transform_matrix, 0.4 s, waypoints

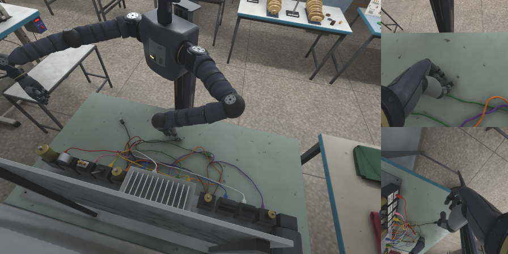R 656 -242 154, -24 91 -34, 9 -33 -94, 10, tips 18 29 107, 18 65 108, 6 43 74, -10 41 66, -22 40 59. L 314 320 22, -6 48 -87, 53 76 38, 7, tips 15 -31 124, 15 -63 126, 6 -43 75, -10 -40 66, -21 -39 60. Base. Camera 684 677 862, -46 -34 -82, -65 76 5
right matrix: 0.968 0.088 -0.236 0.656 0.252 -0.328 0.910 -0.242 0.003 -0.941 -0.340 0.154; gripper: 0.010; thumb: 0.018 0.029 0.107; index: 0.018 0.065 0.108; middle: 0.006 0.043 0.074; ring: -0.010 0.041 0.066; little: -0.022 0.040 0.059
left matrix: -0.845 0.531 -0.065 0.314 0.440 0.758 0.482 0.320 0.305 0.378 -0.874 0.022; gripper: 0.007; thumb: 0.015 -0.031 0.124; index: 0.015 -0.063 0.126; middle: 0.006 -0.043 0.075; ring: -0.010 -0.040 0.066; little: -0.021 -0.039 0.060
base: 0.000 0.000 0.000

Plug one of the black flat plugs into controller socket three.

right matrix: 0.968 0.089 -0.233 0.657 0.249 -0.331 0.910 -0.242 0.004 -0.940 -0.342 0.154; thumb: 0.017 0.028 0.106; index: 0.018 0.066 0.108; middle: 0.006 0.044 0.074
left matrix: -0.841 0.535 -0.075 0.316 0.445 0.765 0.465 0.323 0.307 0.358 -0.882 0.021; gripper: 0.006; thumb: 0.015 -0.032 0.124; ring: -0.010 -0.041 0.066
